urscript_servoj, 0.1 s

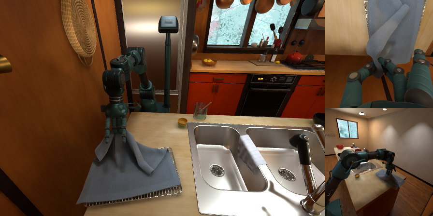R joints 3 30 69 0 70 -12, 689 -29 1097, 19 -1 -98, 97 16 19, 1, tips 0 -15 145, 35 87 141, 12 4 148, -12 5 147, -35 85 142. Camera 1212 213 1552, -85 -5 -52, -7 100 0
servoj([0.0447, 0.5283, 1.2061, -0.0080, 1.2162, -0.2021])
rq_move(253)
set_thumb([0.000, -0.015, 0.145])
set_index([0.035, 0.087, 0.141])
set_middle([0.012, 0.004, 0.148])
set_ring([-0.012, 0.005, 0.147])
set_little([-0.035, 0.085, 0.142])

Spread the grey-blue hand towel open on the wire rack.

servoj([0.0496, 0.5242, 1.2601, -0.0011, 1.2247, -0.2316])
rq_move(255)
set_thumb([0.000, 0.002, 0.139])
set_middle([0.012, -0.010, 0.142])
set_ring([-0.012, -0.006, 0.142])
